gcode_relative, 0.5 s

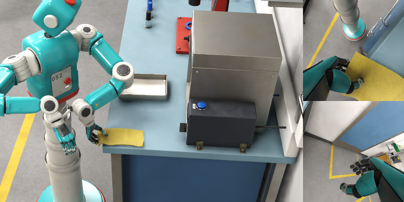R 359 -160 999, 0 0 -100, 100 0 0, 34, tips 10 9 82, 14 52 83, 3 53 83, -8 53 80, -19 55 72. L 303 22 881, 58 58 -58, 41 41 82, 20, tips 10 -18 81, 14 -47 83, 3 -49 82, -8 -45 81, -18 -46 72. Camera 1360 -719 2215, -55 51 -67, 67 75 2

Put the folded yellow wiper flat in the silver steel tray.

T1 G91 G1 X0.0 Y0.0 Z0.0 A0.0 B0.0 C0.0 S34.0
T2 G91 G1 X-2.0 Y-1.3 Z3.4 A0.0 B0.0 C0.0 S0.3
T2 M100 (thumb) 0.8 -10.3 -2.2
T2 M100 (index) -0.2 7.5 -1.8
T2 M100 (middle) 0.0 5.8 -1.9
T2 M100 (ring) 0.0 4.4 0.0
T2 M100 (little) -0.1 3.3 0.0
